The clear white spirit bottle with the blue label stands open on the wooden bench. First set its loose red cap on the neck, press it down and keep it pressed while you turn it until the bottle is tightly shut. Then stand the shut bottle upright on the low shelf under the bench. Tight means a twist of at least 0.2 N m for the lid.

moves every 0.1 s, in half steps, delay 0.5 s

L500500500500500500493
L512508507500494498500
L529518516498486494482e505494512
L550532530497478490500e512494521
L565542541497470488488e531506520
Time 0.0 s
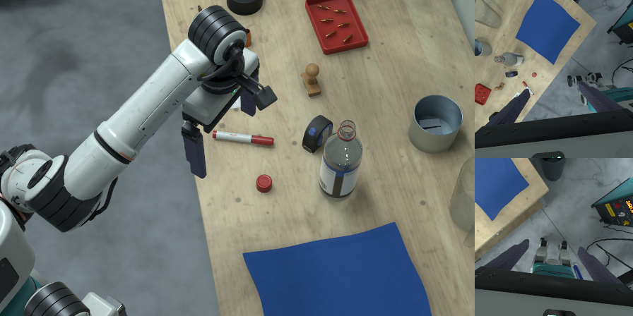C560 R445794332500600499444499417128e393756283 L495773417499600502442501418128e439741378

L577548546497466486500e543516517
L581548546499466484488e545520517
L579548548499466484500e543522519
L579546548497464484488
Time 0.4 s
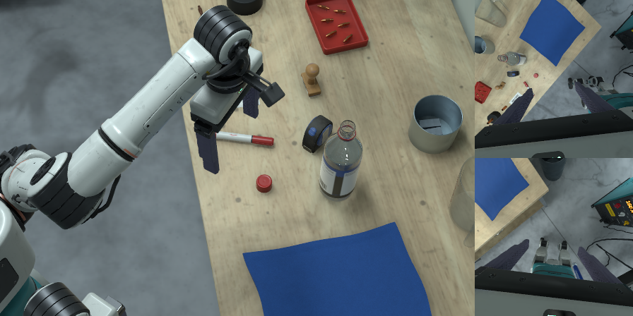C560 R445794332500600499444499417128e393756283 L501776421503600501451502413110e441740380

L579546548497464482500
L579548546497466482488
L579548546497466484500
L579546548497464484494
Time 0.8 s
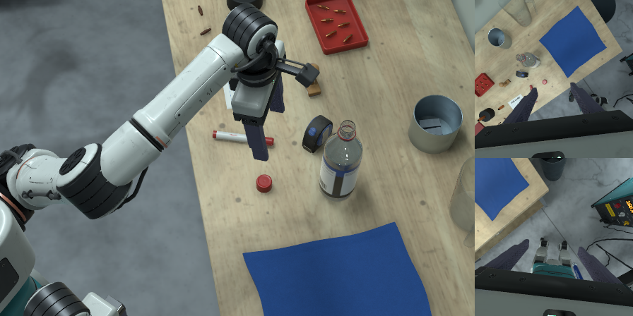C560 R445794332500600499444499417128e393756283 L518787432513599501475504403086e451744385

L569542543499468484500
L554532532499476488500
L533518518499486492500
L514508507
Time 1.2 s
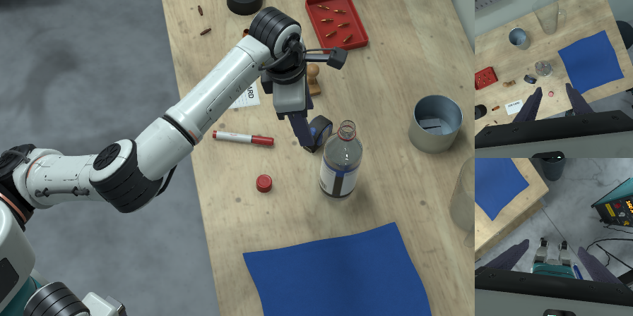C560 R445794332501600499444499417128e393756283 L534797443523597504502503400062e461751390

hold
hold
L500502500500500498496
L506514502e500500500
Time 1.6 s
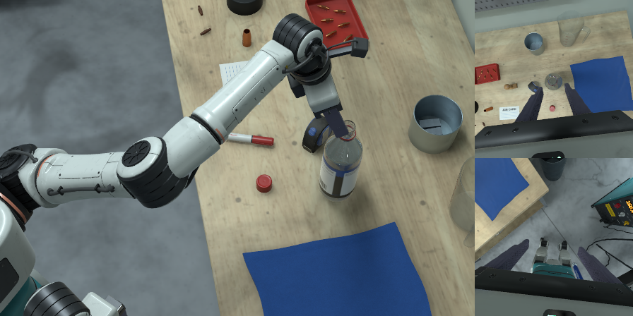C560 R445794332500600499444499417128e393756283 L546804450530595507521501402056e468757394

L512528503502500500494e506508500
L518542505
L522554506500498500494
L518550505
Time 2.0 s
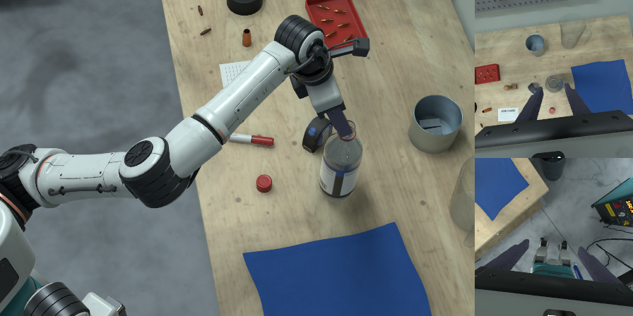C560 R445794332500600499444499417128e393756283 L546805450531595507521501402056e468757394

L514536505500500500496
L506518502
hold
L500500500
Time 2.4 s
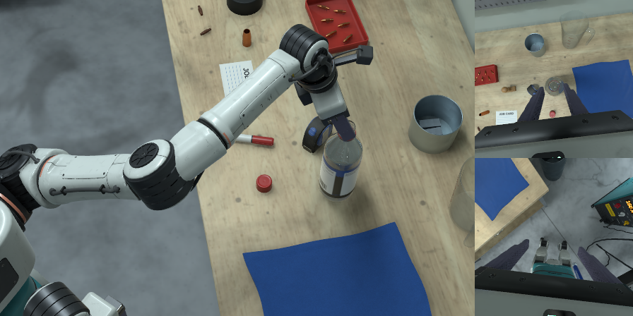C560 R445794332500600499444499417128e393756283 L550813451531595508522501402044e470760395

L500498500500500500494
hold
L500500500500500500494
hold
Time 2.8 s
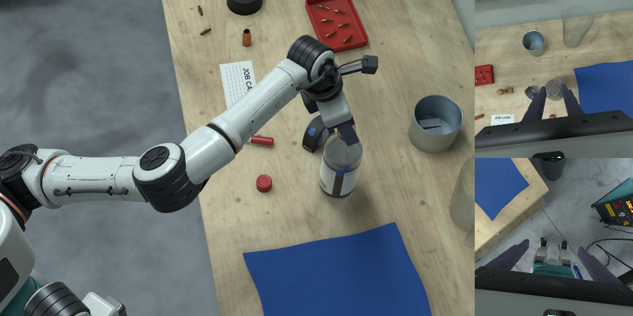C560 R445794333500600499444499417128e393756283 L551818452531595508522501402040e472763395

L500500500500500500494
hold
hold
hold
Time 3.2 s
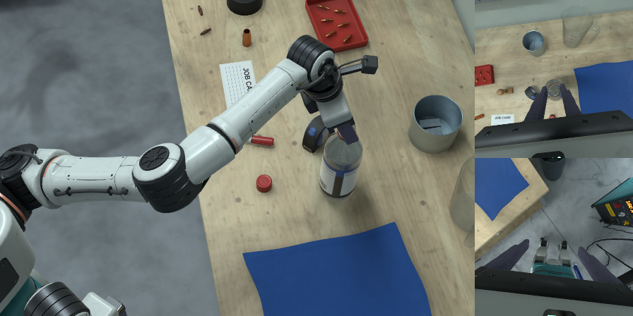C560 R445794332500600499444499417128e393756283 L551818452531595508522501402029e472763395

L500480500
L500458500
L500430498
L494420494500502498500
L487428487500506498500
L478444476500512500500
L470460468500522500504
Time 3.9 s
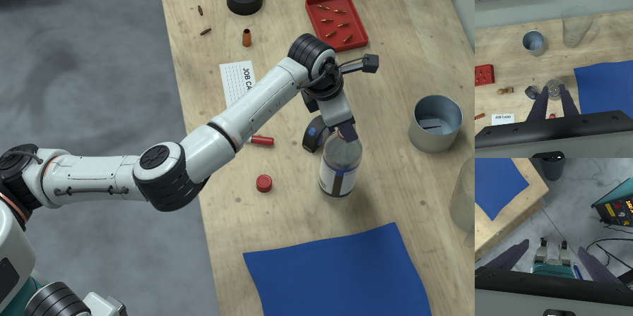C560 R445794333500600499444499417128e393756283 L552814452530595508522501402030e472762396

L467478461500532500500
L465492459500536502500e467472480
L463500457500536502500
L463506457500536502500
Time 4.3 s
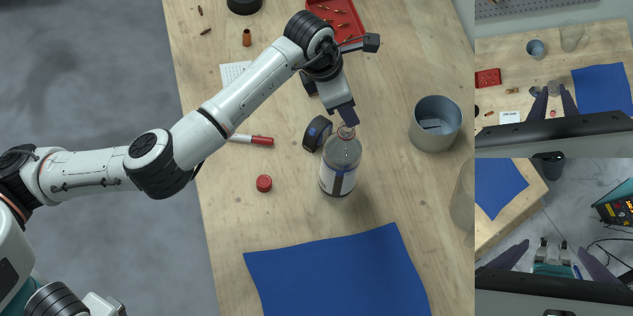C560 R445794333500600499444499417128e393756283 L549799449532595507517501401030e468755397

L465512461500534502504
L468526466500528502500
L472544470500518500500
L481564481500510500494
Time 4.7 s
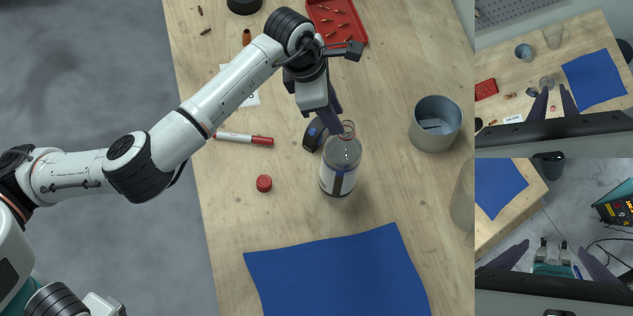C560 R445794333500600499444499417128e393756283 L542796440533594499492502400024e461749392

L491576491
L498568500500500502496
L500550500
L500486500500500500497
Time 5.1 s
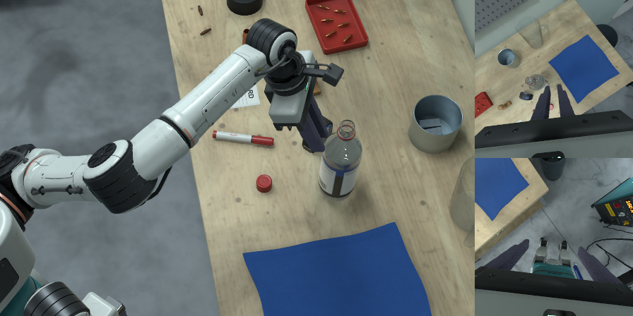C560 R445794333500600499444499417128e393756284 L535802432532594492471502404018e456748385

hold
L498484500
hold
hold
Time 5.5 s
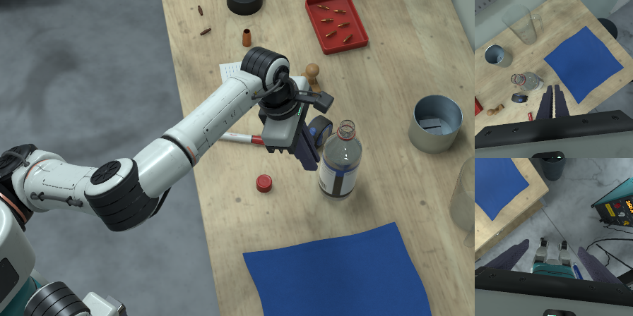C560 R445794333500600499444499417128e393756283 L534816431531595491469501405006e458752382

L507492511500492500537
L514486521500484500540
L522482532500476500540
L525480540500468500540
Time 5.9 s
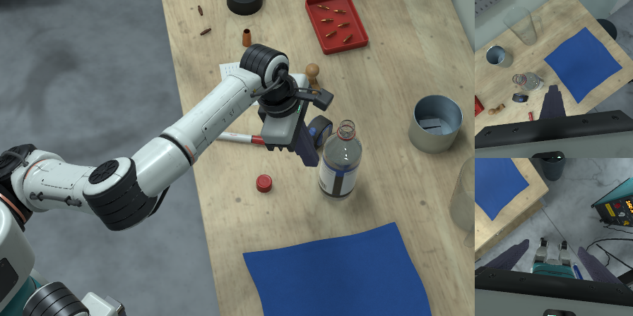C560 R445794332500600499444499417128e393756283 L534812431531595491469501405000e457751382

L529480542500466500540
L529484542500466500524
L529488544500466500500
L529494542500468498500
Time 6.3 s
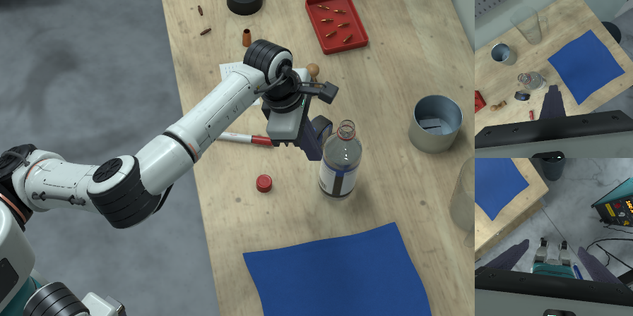C560 R445794332500600499444499417128e393756283 L536809435532595495480501402010e459752384

L526496534500474498500
L518496525500480498500
L509498515500488500500
hold
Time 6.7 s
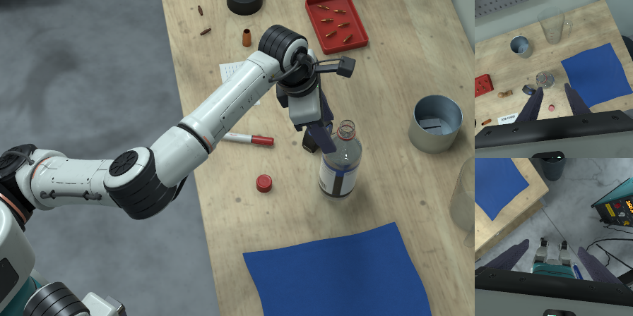C560 R445794332500600499444499417128e393756283 L542805445531595503506501400056e465755390

hold
hold
L506514500500502498497
L512532503500500498494
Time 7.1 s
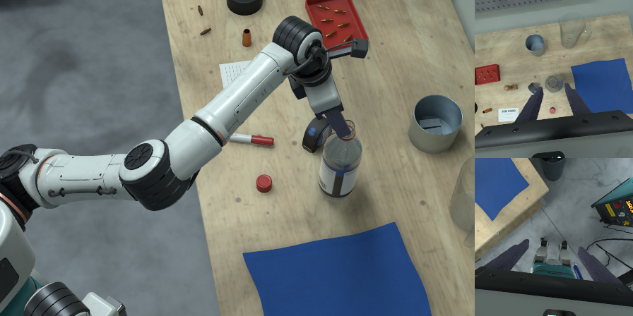C560 R445794333500600499444499417128e393756283 L546805451531595508522501402056e468758394

L518550505500500500500e510514503
L520558507500500500494
L516550505
L512538503
L508520501
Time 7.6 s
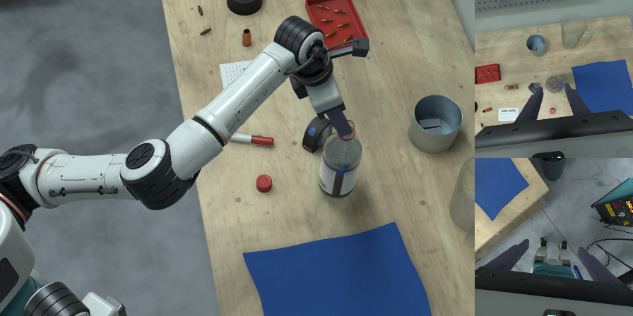C560 R445794332500600499444499417128e393756283 L547807451532595508521501402055e469759394

hold
L500500500
L500500500500502500494
L500500500
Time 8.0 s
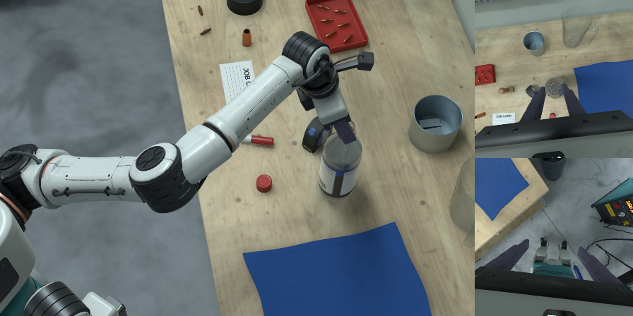C560 R445794333500600499444499417128e393756283 L550818452531595508522501402044e472763394

hold
hold
L500500500500500500494
hold
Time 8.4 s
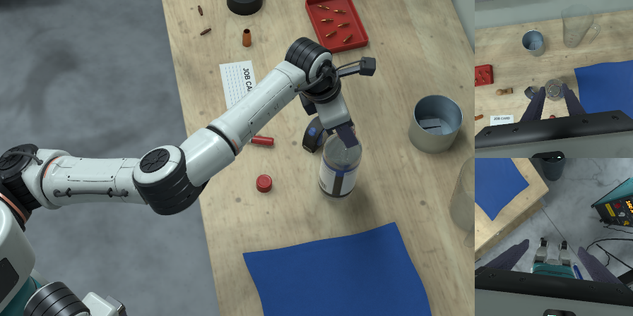C560 R445794332500600499444499417128e393756283 L551820452532595508521501402044e472763394

L500500500500500500494
hold
L500500500500498500494
hold
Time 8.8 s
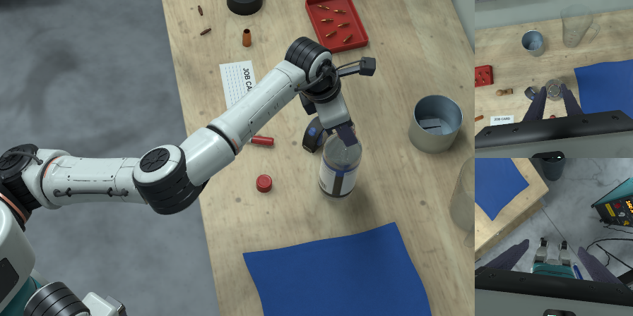C560 R445794332500600499444499417128e393756283 L551820452532595508521501402032e472763395

L500500500500500500500
hold
hold
L500496500
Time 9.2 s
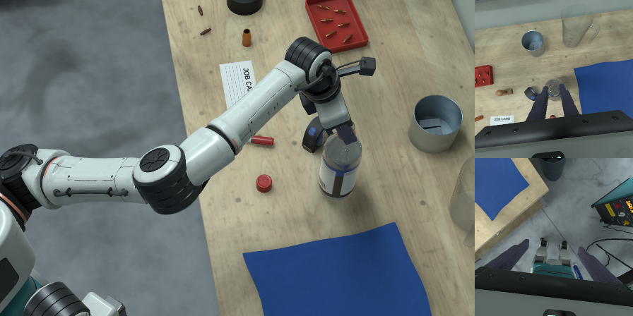C560 R445794332500600499444499417128e393756283 L551820452532595508521501402029e472763394

L500492500
L500486500
L500480500
L498478498
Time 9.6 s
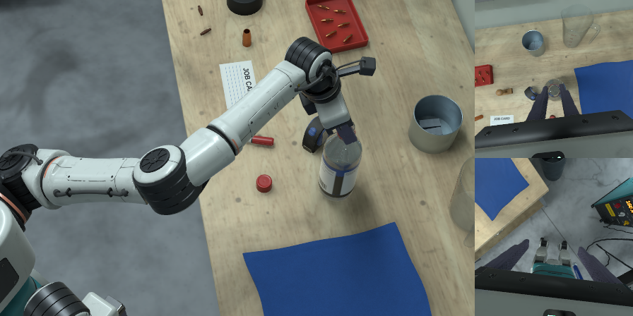C560 R445794332500600499444499417128e393756283 L551820452532595508521501402029e472763394

L498480498
L498480500
L498486500
hold
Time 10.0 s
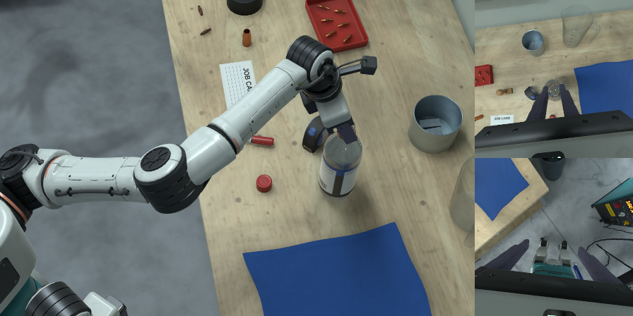C560 R445794333500600499444499417128e393756283 L551818452531595508521501402029e472763395

hold
hold
hold
hold
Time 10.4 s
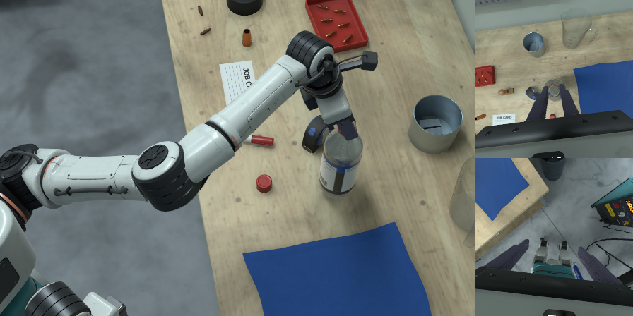C560 R445794333500600499444499417128e393756283 L551816452531595508521501402029e472762395

hold
L498494498
hold
hold
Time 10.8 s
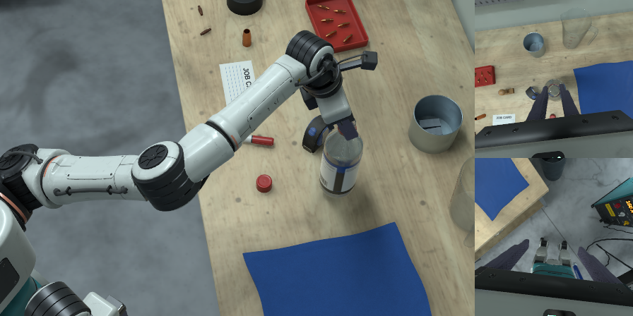C560 R445794333500600499444499417128e393756283 L551816452531595508521501402029e472762395

hold
L487494489500510498500
L474494474500520498500
L463492459500528500500
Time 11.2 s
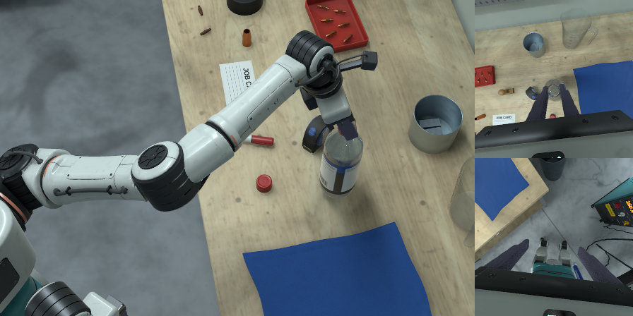C560 R445794333500600499444499417128e393756283 L551816452531595508521501402029e471762395

L456492451502534502500
L452494446500538502500
L452496448500538500500
L455498453500538500500
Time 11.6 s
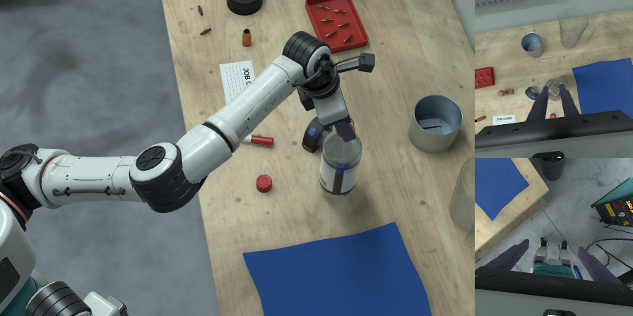C560 R445794333500600499444499417128e393756283 L549816449533594505514501401029e469760392

L459502457500534502504e471478484
L472510472500522502500e481486491
L487514489
L496514498
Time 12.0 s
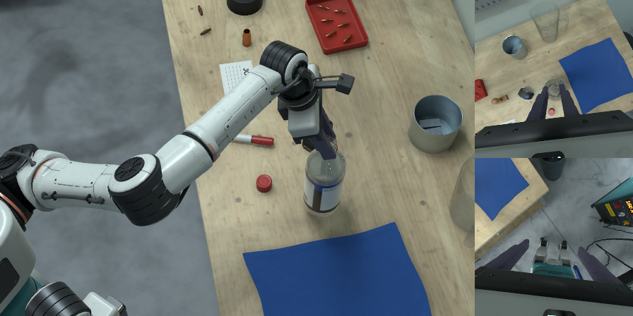C560 R445794333500600499444499417128e393756284 L540815438533594497486501401028e462755385

L498510498
L498504498
hold
hold
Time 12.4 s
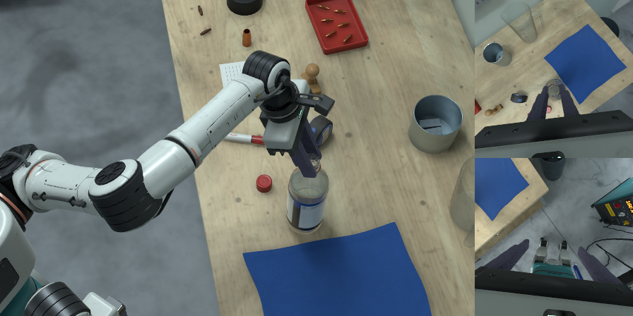C560 R445794333500600499444499417128e393756284 L534818432531595491470501405029e458753382

hold
hold
L500496500500500500500
hold
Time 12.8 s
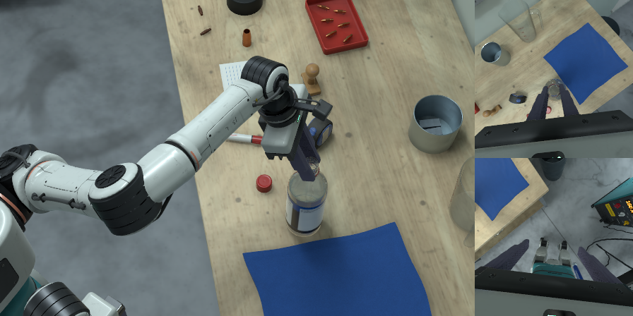C560 R445794332500600499444499417128e393756283 L534819431531595492470502405028e458753381

hold
hold
hold
hold
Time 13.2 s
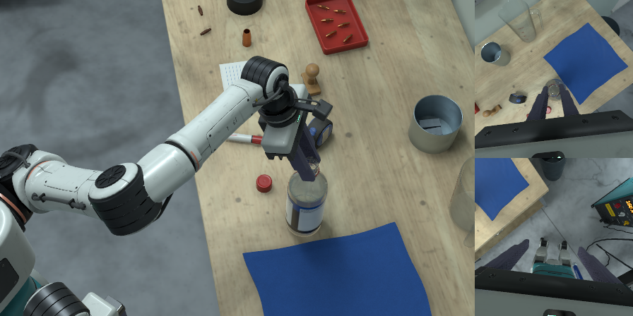C560 R445794332500600499444499417128e393756283 L534819431531595492470502405029e458753381

hold
hold
hold
L498500500500500500528
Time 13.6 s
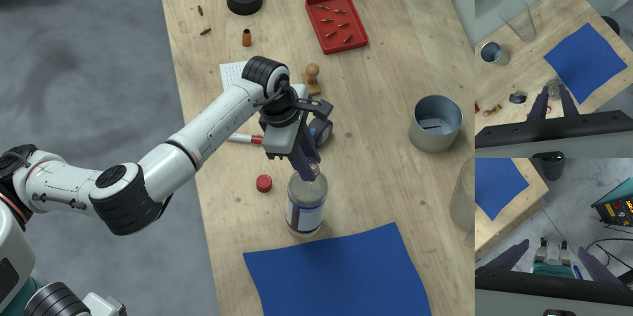C560 R445794332500600499444499417128e393756283 L534819431531595492470502405028e458753382

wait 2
L500500500
hold
L500500500
hold
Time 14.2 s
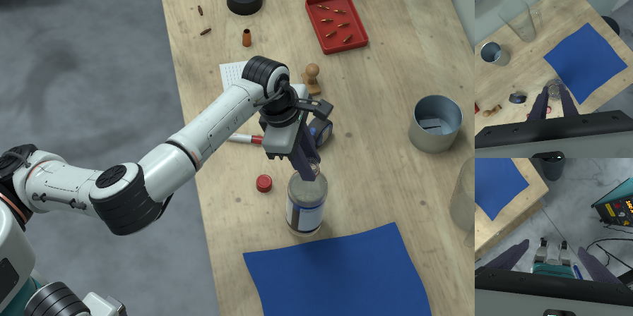C560 R445794332500600499444499417128e393756283 L534819431531595492470502405028e458753382

hold
hold
hold
L496492502
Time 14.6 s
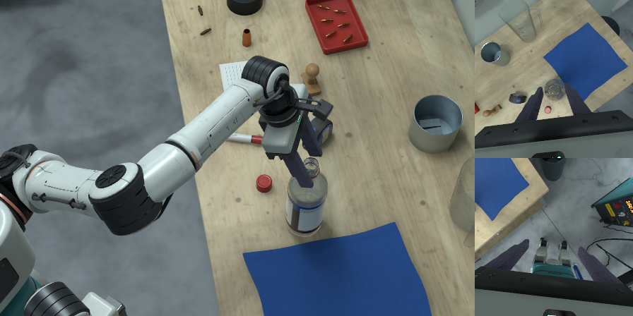C560 R445794333500600499444499417128e393756283 L534819431531595492470502405056e458753382

L490478503
L479462512500500502500
L464446525503502510500
L446450548506508523500
L428472575511512537500
L428512583513514541500e531504548
L441554570512512533500e532518530
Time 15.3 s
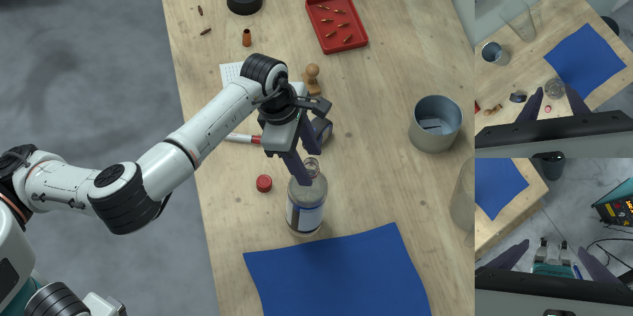C560 R445794332500600499444499417128e393756283 L532816432531595492470501405056e457751382

L463590543508508521500e530532506
L487610517e529540492
L500618502502502502500e527542488
L500620500e525542490
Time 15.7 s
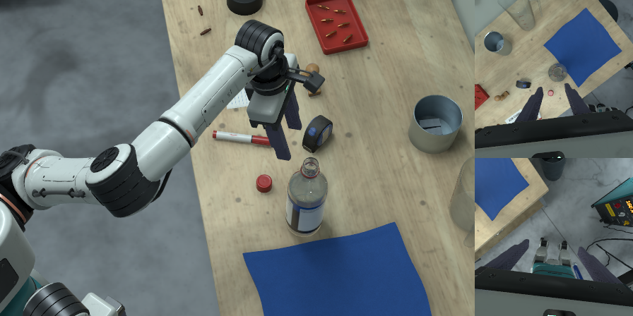C560 R445794332500600499444499417128e393756283 L520808444511599497463501407056e461750391

L500618502
L500612502500502498500
L502598500
L500576498
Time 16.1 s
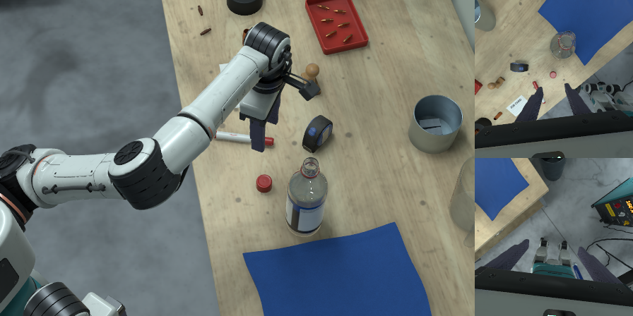C560 R445794332500600499444499417128e393756284 L513829452498600501459500409056e467757391

L500548500
L500520500
hold
hold
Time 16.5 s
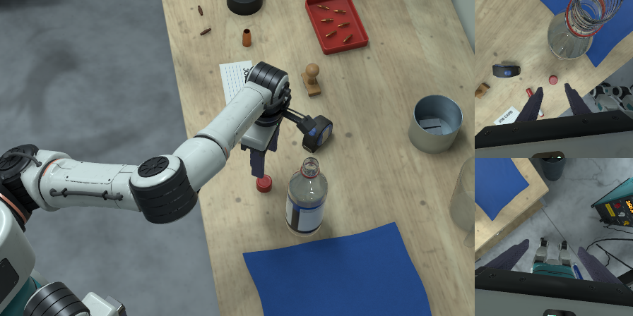C560 R445794333500600499444499417128e393756284 L513854452498600501457500410056e473767391

hold
hold
hold
L502500500
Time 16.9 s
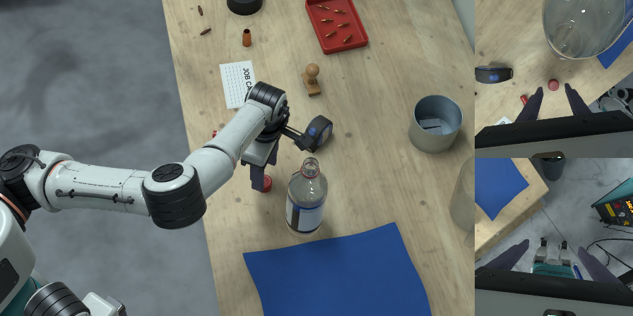C560 R445794333500600499444499417128e393756284 L513863452498600501457500410056e474770391

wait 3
L498512500500500500496
L498524500502500500491
L498536502
L500540502500500502488e509514509
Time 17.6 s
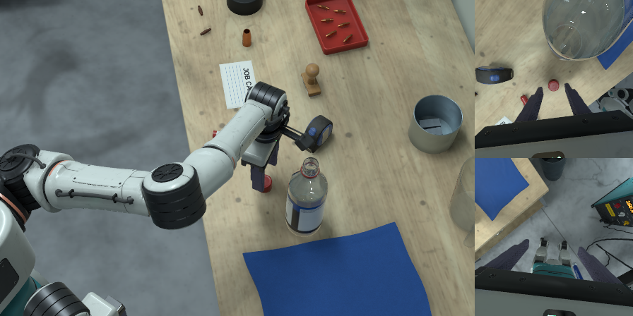C560 R445794332500600499444499417128e393756284 L514863452499600501457500410056e474770391

L500536502
L498528502502500500500
L498516500
hold
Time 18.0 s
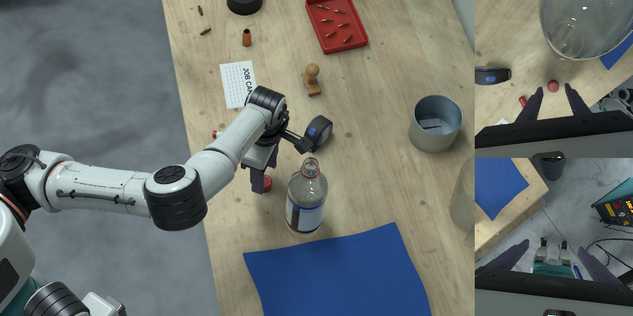C560 R445794332500600499444499417128e393756284 L513868452498600502457501410047e475773391

hold
L500500500500500500460
L500498500500500500460
L500498500500500500460
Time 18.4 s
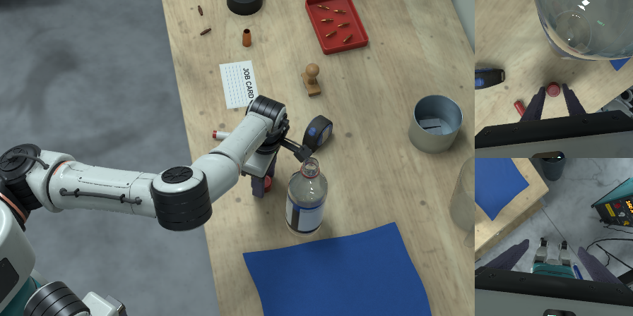C560 R445794332500600499444499417128e393756283 L513874452498600502457501410044e477775392

L500500500
L500500500500500500490
L500500500500500500490
L500500500500500500490
hold
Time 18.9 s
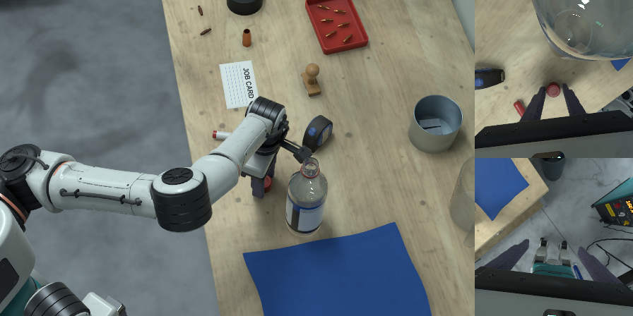C560 R445794332500600499444499417128e393756283 L513874452498600502457501410034e477775392

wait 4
L500474500
L500444500
L500416500
L500398500
L502390500
L500390500e474452502
L500388500498496500500e473452506
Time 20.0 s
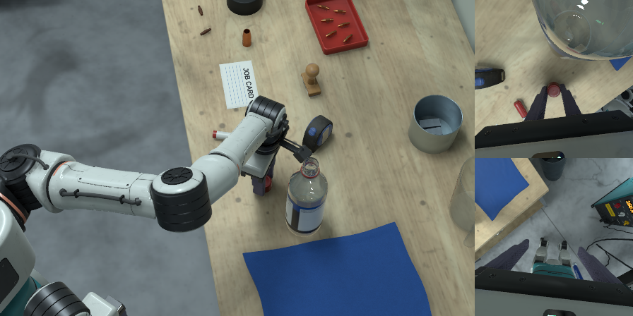C560 R445794333500600499444499417128e393756283 L513872452498600502457501410034e476774392

L498386502498494500500e475458508
L500388502500492500500e477462510
L502392498500492500500
L511398489498492500500
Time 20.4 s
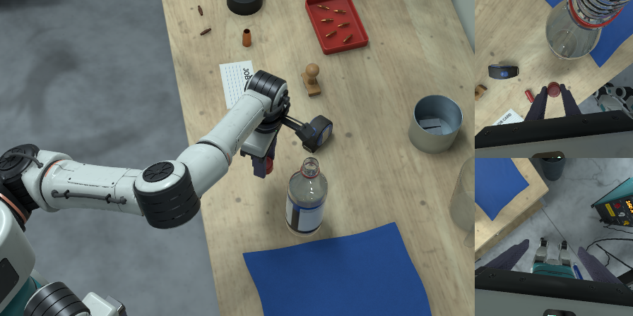C560 R445794332500600499444499417128e393756284 L513848452498600502457501410034e470762390

L524410476498490500500
L541444457500490502500
L554480442500490502500
L563506436498492500500e512518495
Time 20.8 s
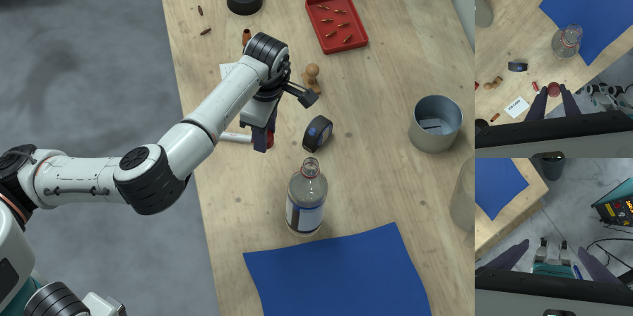C560 R445794333500600499444499417128e393756284 L513823452499600502462501408034e464754392

L561516438498492498500
L550516448498494498500
L539512461500496498500
L522508480
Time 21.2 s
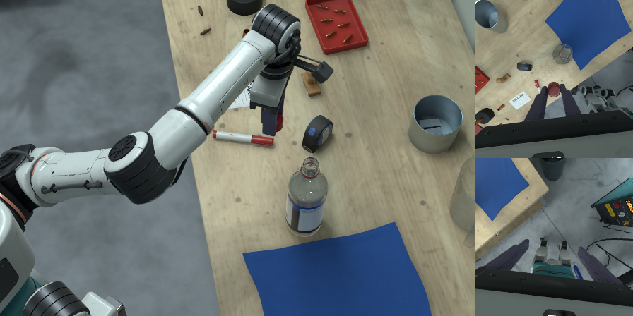C560 R445794333500600499444499417128e393756284 L519806446498600502469501405034e465754393

L507502492
L500500498498500500500
L500500500
hold
